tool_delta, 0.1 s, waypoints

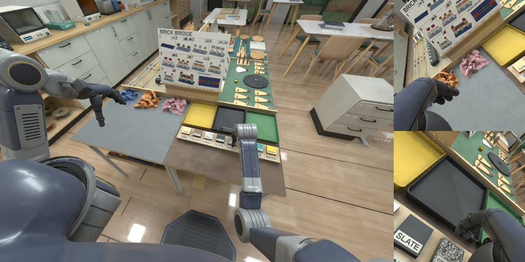R 204 591 418, 1 100 2, 27 -2 96, 69, tips 15 3 124, 24 87 126, 6 87 126, -10 41 65, -21 39 59. L -306 330 353, 0 100 0, -26 0 -97, 96, tips 15 12 123, 21 -106 124, 4 -106 125, -13 -107 122, -28 -104 102. Base. Head 15 51. Camera 649, 0 78 62, 100 0 0

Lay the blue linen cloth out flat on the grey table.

R478482455500500500497t500502500i500500500m500501500r500499500l500500500 L500500500500500500500
